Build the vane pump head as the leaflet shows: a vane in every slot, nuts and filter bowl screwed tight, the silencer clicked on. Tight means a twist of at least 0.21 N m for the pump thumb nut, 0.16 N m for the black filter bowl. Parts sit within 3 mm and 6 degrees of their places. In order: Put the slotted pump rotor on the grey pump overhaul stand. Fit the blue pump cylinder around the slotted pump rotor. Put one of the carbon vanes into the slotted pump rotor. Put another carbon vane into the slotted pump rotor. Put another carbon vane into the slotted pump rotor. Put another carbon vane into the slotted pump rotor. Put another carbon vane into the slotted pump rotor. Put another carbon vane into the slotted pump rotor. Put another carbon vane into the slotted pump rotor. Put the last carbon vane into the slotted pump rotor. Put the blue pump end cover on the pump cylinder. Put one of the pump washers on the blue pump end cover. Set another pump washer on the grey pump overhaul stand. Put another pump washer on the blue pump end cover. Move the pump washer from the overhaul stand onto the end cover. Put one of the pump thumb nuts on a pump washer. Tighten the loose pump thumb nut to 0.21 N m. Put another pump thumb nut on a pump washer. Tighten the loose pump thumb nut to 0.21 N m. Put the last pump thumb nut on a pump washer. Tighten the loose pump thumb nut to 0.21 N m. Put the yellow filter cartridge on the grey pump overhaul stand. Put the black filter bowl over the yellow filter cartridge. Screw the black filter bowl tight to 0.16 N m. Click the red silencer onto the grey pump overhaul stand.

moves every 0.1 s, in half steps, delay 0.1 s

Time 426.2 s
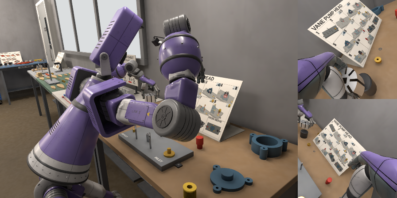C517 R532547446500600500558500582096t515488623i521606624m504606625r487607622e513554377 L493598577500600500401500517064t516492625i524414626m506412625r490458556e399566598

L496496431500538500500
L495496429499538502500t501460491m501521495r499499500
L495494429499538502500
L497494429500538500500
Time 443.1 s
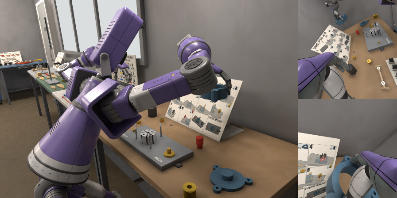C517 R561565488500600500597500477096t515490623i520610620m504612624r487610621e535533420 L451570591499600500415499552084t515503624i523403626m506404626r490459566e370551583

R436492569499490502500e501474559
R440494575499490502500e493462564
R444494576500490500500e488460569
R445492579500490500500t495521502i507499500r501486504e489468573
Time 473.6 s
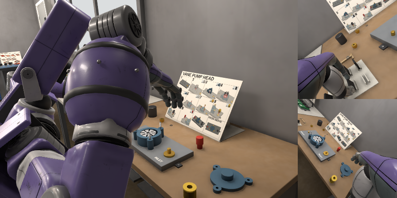C517 R499547368500600499559501581096t516468611i521625612m504625613r487626609e476552298 L428616540500600500417500444008t515471624i515439626m507456574r490460566e338547507

Lt501493498i501506497m500500499r500500499
L500498500t501488496i501511495m500500497r500500497
L500484500t502486496i502513495
L501464498m500500497r500500497
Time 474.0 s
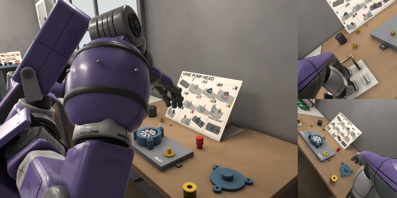C517 R499547368500600499559501581096t516468611i521625612m504625613r487626609e476552298 L428615540500600500417500444006t515469624i516440625m507456572r490460564e338547507

L505446493500506500500m500500497r500500497
L512436487500512500500m500500497
L530430475500518500500m500500497r500500497
L548432461500522500500
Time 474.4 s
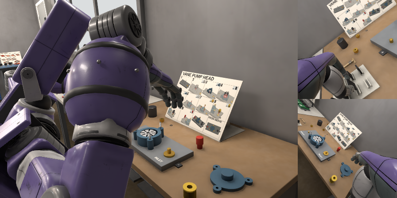C517 R498547368500600499559501581096t516468611i521625612m504625613r487626609e476552298 L430604538500600500414500448006t515469624i516440625m507456569r490460561e338546506

L568448444500524500500m500500497r500499497
L579468433500524500500
L583486428500524500500
L585494429500524500500t501487496m500500497r500499498e593582547
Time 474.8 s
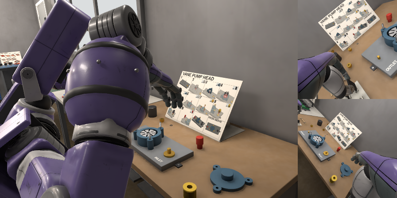C517 R499547368500600499559501581096t516468611i521625612m504625613r487626609e476552298 L444594526500600501407500464006t516469624i516440625m507456565r490459558e350558515

L584498426500524500500
L581498425500526500500
L580500420500526500500m500499499r500499499
L582496421500524500500
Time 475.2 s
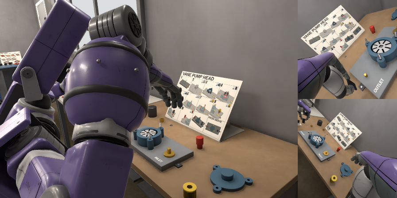C517 R499547368500600499559501581096t516468611i521625612m504625613r487626609e476552298 L462593510500600500402500482006t515469624i516440625m507456563r490458556e372572521

L583496424498524499500
L583498430498524499500e606520494
L585498431500524500500
L587496430501524498500
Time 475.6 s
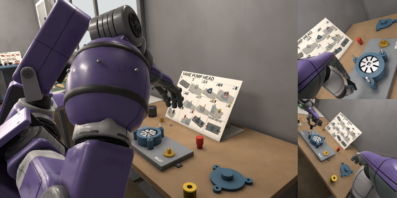C517 R499547368500600499559501581096t516468611i521625612m504625613r487626609e476552298 L479593495499600500400499499006t515469624i516440625m507455562r490457555e396578520

L579502435501522498500
L569512442501520498500
L549524455501516498500
L529530471500510500500
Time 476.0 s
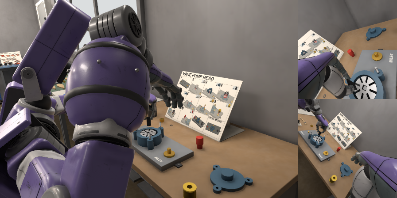C517 R499547368500600499559501581096t516468611i521625612m504625613r487626609e476552298 L495594481500600501401500515006t515469624i516440625m507455562r490457555e413580515

L512522486498504499500
hold
hold
hold
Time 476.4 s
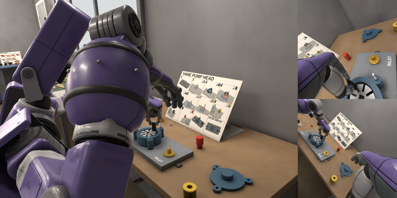C517 R499547368500600499559501581096t516468611i521625612m504625613r487626609e476552298 L498598478500600500402500518006t515469624i516440625m507455562r490457555e414582514

L500500500
L499502497502500501500
L497504497503500503500
L495506496
L496508498
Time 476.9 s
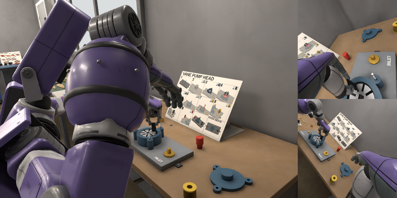C517 R499547368500600499559501581096t516468611i521625612m504625613r487626609e476552298 L497598478499600501402498518006t515469624i516440625m507455562r490457555e414582514

L497510501
L498508499
L498508499
L498508499
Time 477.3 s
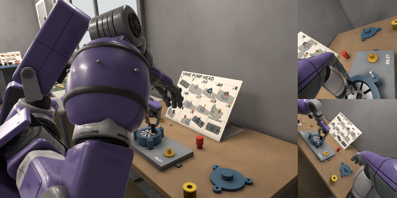C517 R499547368500600499559501581096t516468611i521625612m504625613r487626609e476552298 L497600478499600501402498518006t515469624i516440625m507455562r490457555e414583514

L500510500
L500510500
L500510500
L500510500
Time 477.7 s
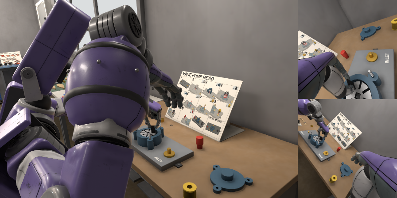C517 R499547368500600499559501581096t516468611i521625612m504625613r487626609e476552298 L497602478498600501402498518006t515469624i516440625m507455562r490457555e413584514

L500510500
L498510499
L498510499
L499510502
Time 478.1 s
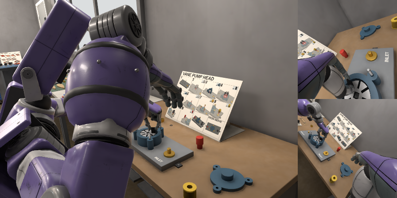C517 R499547368500600499559501581096t516468611i521625612m504625613r487626609e476552298 L497604478499600501402498518006t515469624i516440625m507455562r490457555e412585514

L499510502
L498510499
L498510499
L500510500
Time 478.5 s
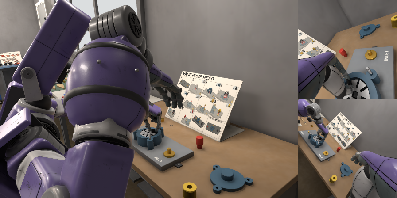C517 R499547368500600499559501581096t516468611i521625612m504625613r487626609e476552298 L496606478499600501402498518006t515468624i516440625m507455562r490457555e412586513

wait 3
Lt501494498i501507498
Lt500501500i500501500
Li500499500
Lt500502500i500499500
